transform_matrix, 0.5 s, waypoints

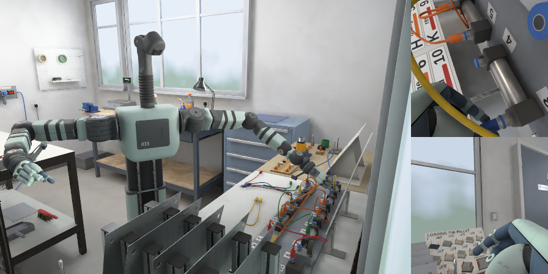R 446 -388 318, 56 72 -41, 81 -37 46, 17, tips 12 19 104, 13 60 105, 6 36 62, -8 34 55. L 466 716 81, 36 70 -61, -91 42 -5, 5, tips 13 -26 104, 13 -50 107, 6 -38 53, -9 -36 47. Base. Camera 1314 -287 632, -88 40 -25, 41 91 -1
right matrix: -0.178 0.807 0.563 0.446 0.592 -0.369 0.717 -0.388 0.786 0.461 -0.412 0.318; gripper: 0.017; thumb: 0.012 0.019 0.104; index: 0.013 0.060 0.105; middle: 0.006 0.036 0.062; ring: -0.008 0.034 0.055
left matrix: -0.220 -0.906 0.362 0.466 -0.573 0.421 0.703 0.716 -0.789 -0.053 -0.612 0.081; gripper: 0.005; thumb: 0.013 -0.026 0.104; index: 0.013 -0.050 0.107; middle: 0.006 -0.038 0.053; ring: -0.009 -0.036 0.047
base: 0.000 0.000 0.000

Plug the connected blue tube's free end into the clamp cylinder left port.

right matrix: -0.180 0.807 0.563 0.446 0.594 -0.367 0.716 -0.388 0.784 0.463 -0.413 0.318; index: 0.012 0.059 0.105; middle: 0.006 0.036 0.061; ring: -0.008 0.034 0.054
left matrix: -0.225 -0.909 0.351 0.452 -0.572 0.416 0.708 0.690 -0.789 -0.041 -0.613 0.116; gripper: 0.017; thumb: 0.013 -0.018 0.104; index: 0.013 -0.060 0.105; middle: 0.006 -0.037 0.057; ring: -0.009 -0.035 0.051
